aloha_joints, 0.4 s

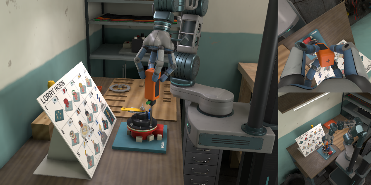R joints 30 -96 -24 116 -2 69 53, 320 190 274, 12 29 -95, 96 23 19, 49, tips 0 -34 156, 35 0 157, 0 34 157, -34 0 157. Torso joints 583. Base. Camera 260 1147 582, 11 -93 -36, -99 -12 2
[0.531, -1.683, -0.411, 2.025, -0.027, 1.206, 0.923, 0.31, 0.000, -0.034, 0.156, 0.035, 0.000, 0.157, 0.000, 0.034, 0.157, -0.034, 0.000, 0.157, 0.583, 0.000, 0.000, 0.000]

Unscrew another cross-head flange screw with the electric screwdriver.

[0.535, -1.685, -0.410, 2.056, -0.028, 1.174, 0.921, 0.22, 0.000, -0.004, 0.141, -0.011, 0.004, 0.128, 0.000, -0.012, 0.128, 0.012, 0.000, 0.128, 0.583, 0.000, 0.000, 0.000]
